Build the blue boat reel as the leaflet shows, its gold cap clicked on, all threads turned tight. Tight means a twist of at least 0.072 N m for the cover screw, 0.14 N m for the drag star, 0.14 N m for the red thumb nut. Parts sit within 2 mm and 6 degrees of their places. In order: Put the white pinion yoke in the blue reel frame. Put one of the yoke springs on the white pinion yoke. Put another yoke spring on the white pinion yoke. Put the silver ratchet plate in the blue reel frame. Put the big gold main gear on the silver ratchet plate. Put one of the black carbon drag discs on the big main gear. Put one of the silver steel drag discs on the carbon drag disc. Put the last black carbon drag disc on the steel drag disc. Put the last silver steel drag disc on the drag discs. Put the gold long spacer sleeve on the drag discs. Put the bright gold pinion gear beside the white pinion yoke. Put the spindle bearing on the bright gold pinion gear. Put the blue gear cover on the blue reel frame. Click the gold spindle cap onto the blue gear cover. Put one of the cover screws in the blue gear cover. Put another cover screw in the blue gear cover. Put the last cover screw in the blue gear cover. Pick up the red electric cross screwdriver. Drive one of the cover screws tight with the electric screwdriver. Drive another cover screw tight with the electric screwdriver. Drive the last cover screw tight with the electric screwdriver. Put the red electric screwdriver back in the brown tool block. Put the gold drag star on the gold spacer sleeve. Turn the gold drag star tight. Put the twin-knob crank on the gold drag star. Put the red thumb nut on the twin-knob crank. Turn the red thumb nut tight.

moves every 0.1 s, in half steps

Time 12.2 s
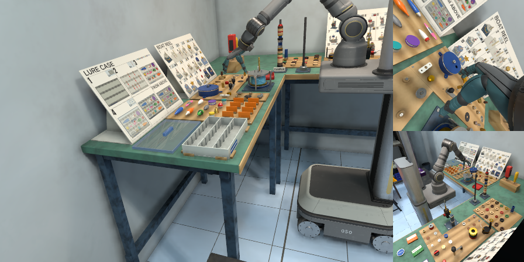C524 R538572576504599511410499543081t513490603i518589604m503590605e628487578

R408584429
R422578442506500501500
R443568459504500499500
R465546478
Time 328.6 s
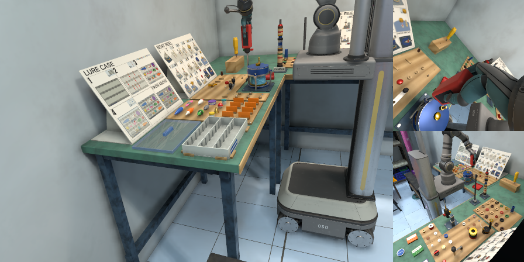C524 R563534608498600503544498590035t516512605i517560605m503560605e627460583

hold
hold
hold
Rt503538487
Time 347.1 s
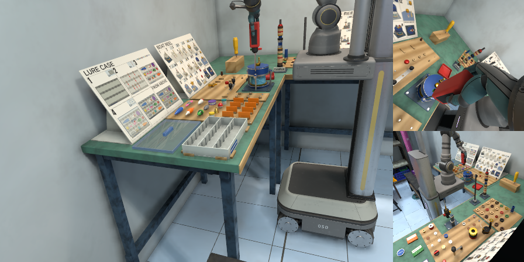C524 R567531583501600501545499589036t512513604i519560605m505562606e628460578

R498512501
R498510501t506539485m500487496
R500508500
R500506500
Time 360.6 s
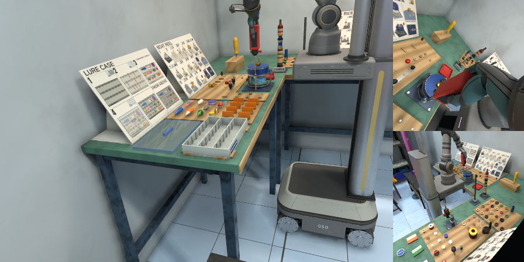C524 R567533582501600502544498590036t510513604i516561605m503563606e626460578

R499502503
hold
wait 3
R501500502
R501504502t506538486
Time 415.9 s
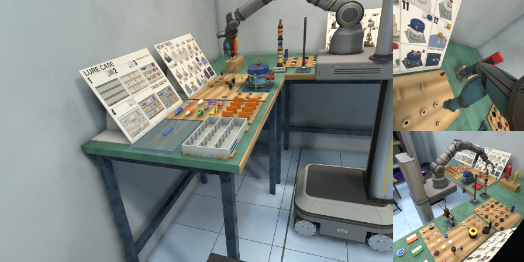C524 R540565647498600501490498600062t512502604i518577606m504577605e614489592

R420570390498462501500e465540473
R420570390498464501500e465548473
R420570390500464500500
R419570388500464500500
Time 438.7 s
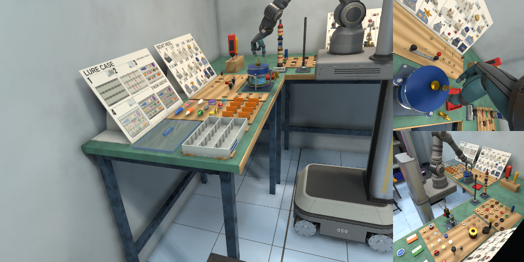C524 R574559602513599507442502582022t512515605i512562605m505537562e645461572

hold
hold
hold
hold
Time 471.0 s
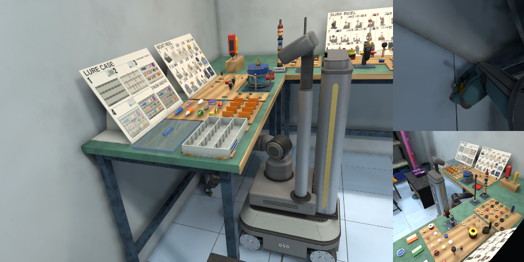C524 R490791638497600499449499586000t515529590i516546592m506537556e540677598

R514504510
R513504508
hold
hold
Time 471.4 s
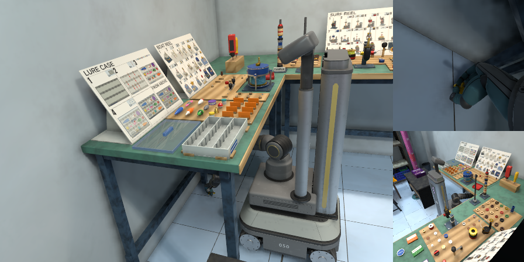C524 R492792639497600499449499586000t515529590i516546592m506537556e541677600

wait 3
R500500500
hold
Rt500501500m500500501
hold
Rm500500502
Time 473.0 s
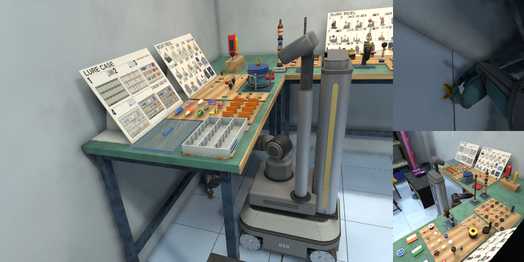C524 R492792639497600499449499586000t515529591i516546592m505536560e541677600

Rt500505500i501496500
hold
Rt499505500
Rt500502500
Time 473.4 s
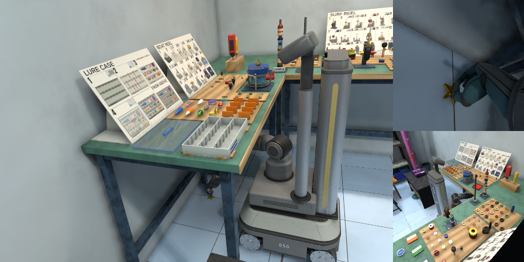C524 R492792639497600499449499586000t514534591i516543592m505536562e541677600

Rt500500499i500498499m500500499
R502482499t501500499e507482510
R504458499t500501499e514458520
R511428498m500500499
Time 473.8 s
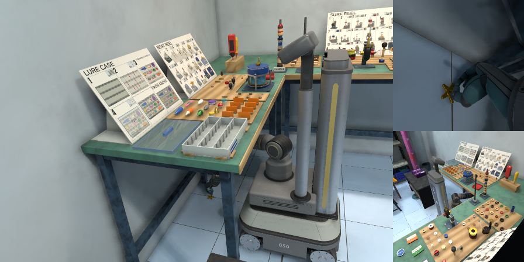C524 R493789639497600499449499586000t515533591i516542592m505536561e542675601

R515408494
R523398491i500499499
R528396488e534396518
R531402489e538402513
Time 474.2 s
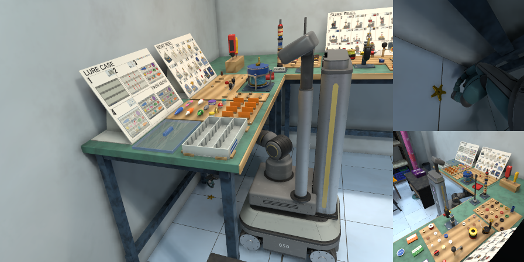C524 R496774638497600499449499586000t514533591i516543592m505536561e546660604

R528412488
R522436490
R513462494
hold
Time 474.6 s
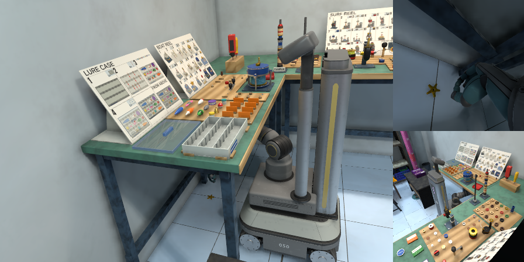C524 R499764636497600499449499586000t514533591i516543592m505536561e550649605

R502494499
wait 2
Rt500501500i500499500
Rt500496505i498506506
Rt500486512i497522514
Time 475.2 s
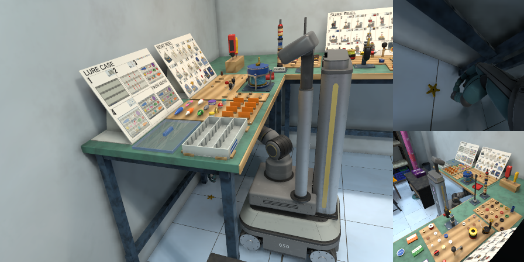C524 R499763636497600499449499586000t514531593i515545595m505536561e550648605

Rt494468514i496535513m500500501
Rt499464509i497539506
Rt499472502i500525499
Rt502483497i501512498m500500501
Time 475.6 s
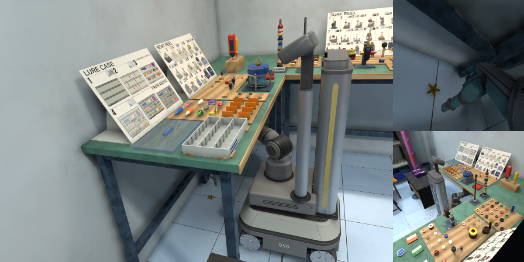C524 R499764636497600499449499586053t513496605i512585605m505536562e550648605

Ri501505499
hold
hold
Rt500499500i500501500
R503502498499498498500
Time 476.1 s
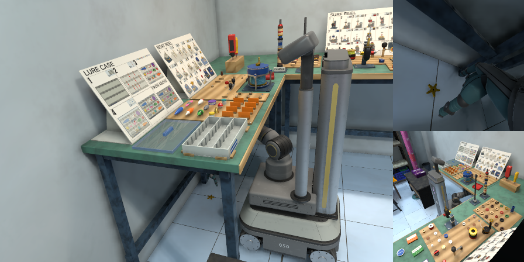C524 R499764636497600499449499586061t513489603i513589604m505536562e550648605

R508508494498496494500
R515516487494492487500e497504499
R523524480490488482500e496508501
R527532472487482477500e496510501
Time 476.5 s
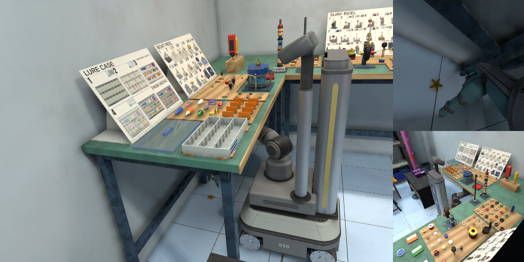C524 R502766634503600496446505584060t513489603i513588604m505536562e550649605

R533538463485476474500e494510499
R534540455481470472500e491514497
R536542446476466473500e491514497
R532542440473460475500e487516495
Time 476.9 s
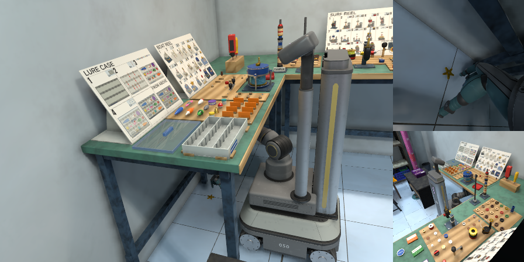C524 R507773627519597487435522573060t513489603i513588604m505536562e549651605

R525540434470454481500e488518496
R515536434470450489500e483520492
R507534435472446498500e486520493
R494528441477444509500e483522492
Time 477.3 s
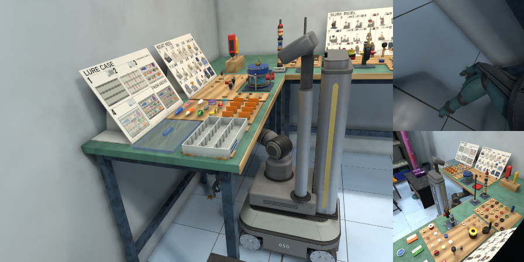C524 R509779616530593479421537549060t513489603i513588604m505536562e547654604

R482524452484444518500e486522493
R472520463492444527500e486524493
R463516477501446533500e487528495
R456514496514450539500e488524493
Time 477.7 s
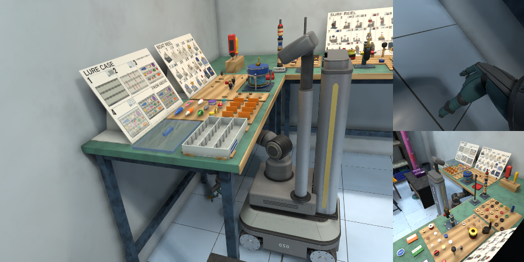C524 R505782610523596483406526522060t513489603i513588604m505536562e545657603

R450508515525454541500e488524493
R449506532538458542500e486524490
R452500550548464538500e485522489
R458498560555468535500e486526490
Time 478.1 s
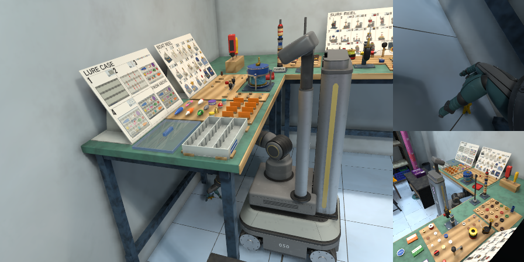C524 R496783614503600504400503503060t513489603i513588604m505536562e543661602

R465494570561474529500e490522492
R476490575563480522500e489520491
R484486576565484516500e489520491
R492484573563488510500e493514493
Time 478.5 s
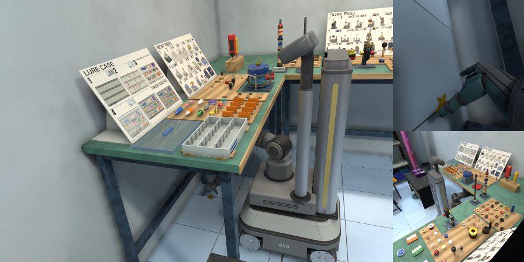C524 R492781625489593536401492490060t513489603i513588604m505536562e541664600

R497484567558492504500e494514495
R501484558550496502500e495514496
R504486548540498499500e493510493
R503488537530498499500e493508493
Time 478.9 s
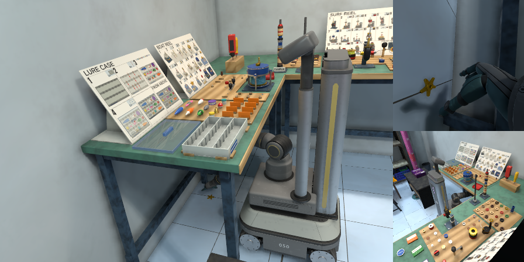C524 R492778635487580558401494486060t513489603i513588604m505536562e540666600

R503492522521498498500e495508496
hold
R501498504
hold
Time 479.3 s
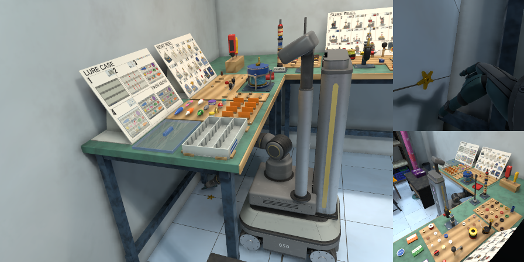C524 R492778637487576563401496485060t513489603i513588604m505536562e540667599

hold
R501512502t500503501i500496501
R501524502t500509501i500491501
R501536502t500512501i500488501
R501540502t500512500i500491499
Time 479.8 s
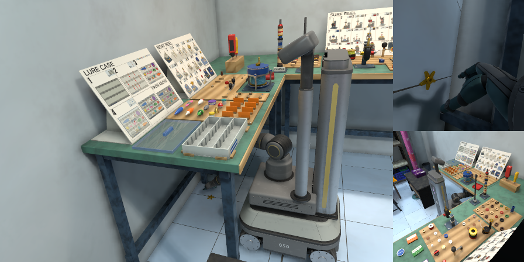C524 R493781637487576563401496485048t513497605i513578607m505536562e540670599

R500542500t500511500
R500542500t500511500i500494499
R500542500t500507500
R500542500t500505500i500494500
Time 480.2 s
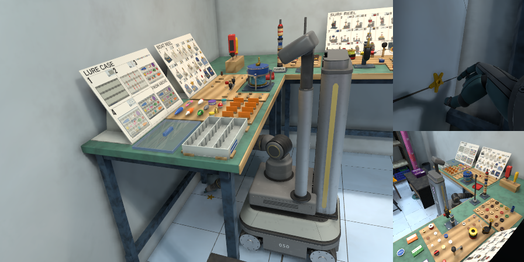C524 R493787637487576563401496485032t513509605i513570605m505536562e540677599

R500540500t499500500i500499500
R500536500t499500500i500499500m500500499
R500526500500502500500t500499500i500499500m500501500
Rt500501500i500498500m500500499
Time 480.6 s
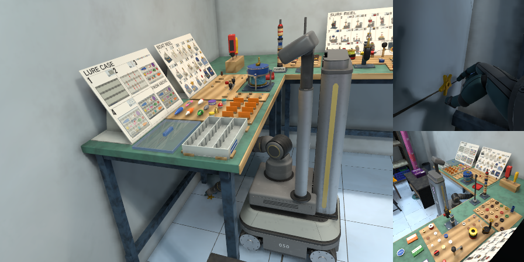C524 R493793637487576564401496485030t512510605i513568605m505537562e541683598

Rt500502500m500500501
Rm500499500
Ri500499500
Ri499500500
Ri500501500
R500502500i500501500m500501500
R500506500
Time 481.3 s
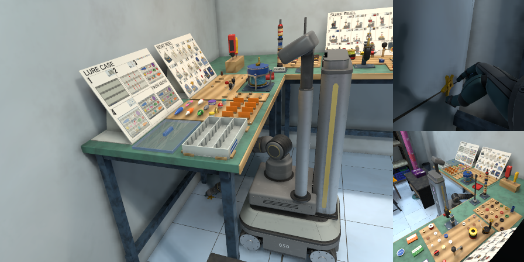C524 R493794637488576564401496486027t513512605i513567605m505536562e541684598

R500510500
R500510500i500499500
R500512500
R500512500
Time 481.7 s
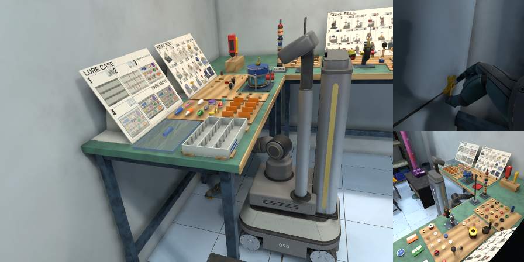C524 R493795637488576564401496486027t513512605i513567605m505537562e541685597

R500512500
R498510501
R500500500
Rt501501500i500501500
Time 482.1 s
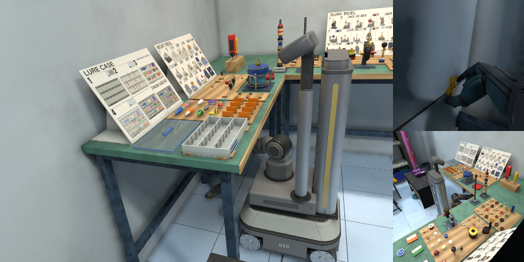C524 R492796637488576564401496486028t512511604i512566605m505537562e542687597

Ri501501500
Rt502501500i501501500
Ri501501500
hold
Rt501504500i500497500
R500500500500498500500t501505500i500495500
Rt500505500
Rt500505500i500495500
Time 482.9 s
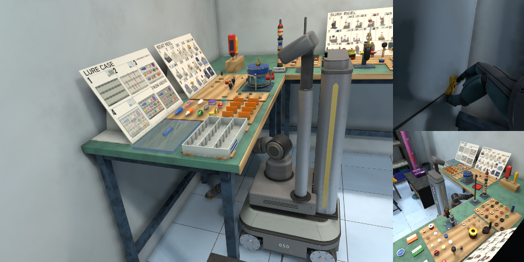C524 R493796637487576564401496485023t512514605i513563605m505537562e542686597

Rt500505500i500495500
hold
Rt501504500i500495500
Rt501505500i500495500
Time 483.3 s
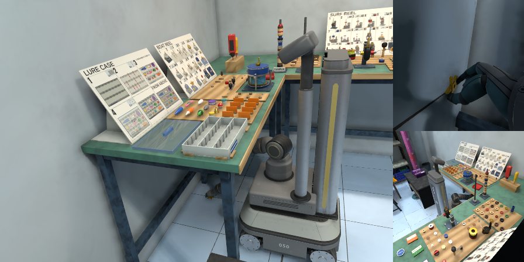C524 R493796637487576564401496485017t512518605i513559605m505537562e542686597

Ri500495500
Rt500505500i500495500
Rt500505500i500494500
Rt501503500i501496500
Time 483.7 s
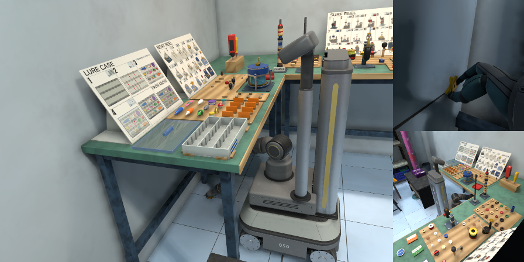C524 R492796637487576564401496485012t512522605i512555606m505537562e542686597

Rt501505499i501494499
Rt501507498i501492497m500500498
R500500500m500500497
Rt501509498i501491498
Rm500500497
Rt501508499i501493499
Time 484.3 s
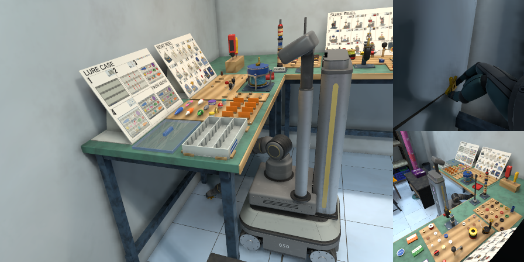C524 R492796637487576564401496485010t512523605i513553606m505537559e542686597

Rm500500497
Rt501509498i501492498
Rm500500498
hold
Rt502508498
hold
Rm500500501
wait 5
R500500500
R500498500
R500494500
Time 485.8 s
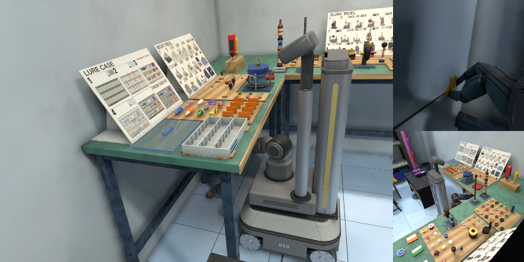C524 R492796637487576564401496485009t512524605i513553606m505537557e542686597

R500490500
R501486502
R501484502t501507499i501493498
Rm500500499
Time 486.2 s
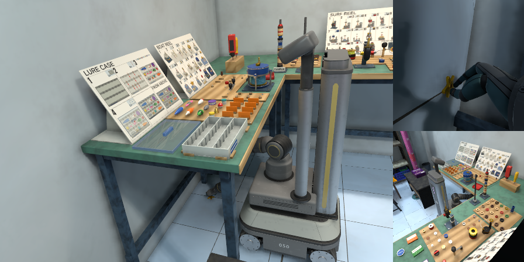C524 R493794637487576564401496485000t513531603i514546604m505537557e541684598

Rt500503499
R500496500t500504499i501497499m500500498
R500500500t499500501i499501502m500499506
hold
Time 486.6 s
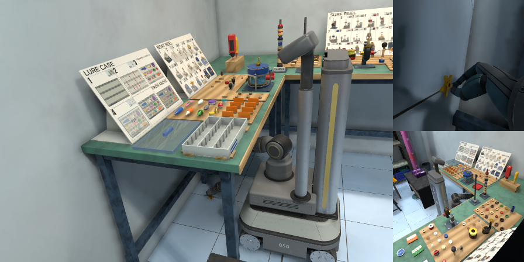C524 R493793637487576564401496485000t513533603i514544604m506537556e541683598

Rt499500502i499500502
Rt500502501i501496500
Rt500504500
R501498497i501495499
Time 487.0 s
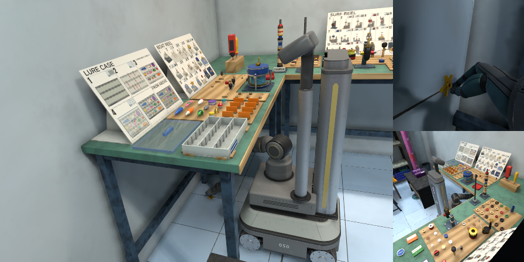C524 R493793637487576564401496485000t513533605i514544606m505536562e541683598

R500494490t501508497i501491497m500500499
R502490482t501513495i502486494m500500497
R501486477
R501486477m500500497
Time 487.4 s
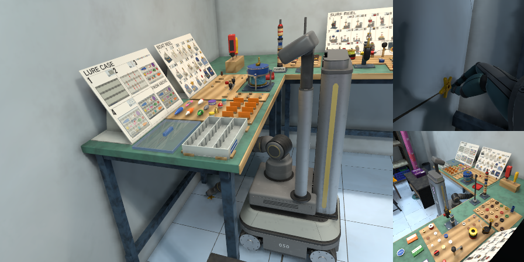C524 R493792635487576563401496485000t512535604i516541605m505536560e540682597

Rm500500497
hold
R501498497m500500497
hold
